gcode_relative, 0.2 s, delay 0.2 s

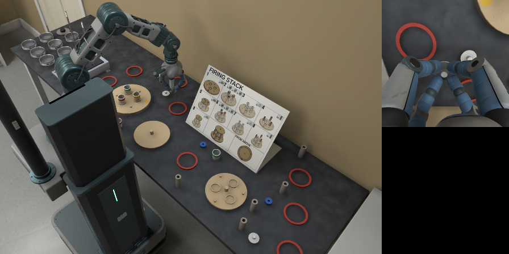R 40 -552 847, 0 -1 -100, 71 -70 1, 18, tips 0 -19 158, 17 0 158, 0 18 157, -20 0 158. Base. Camera -891 254 1907, 47 -48 -74, -71 -71 0

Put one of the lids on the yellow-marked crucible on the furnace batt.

G91 G1 X30.0 Y36.4 Z6.0 A-0.3 B0.3 C-0.6 S3.5
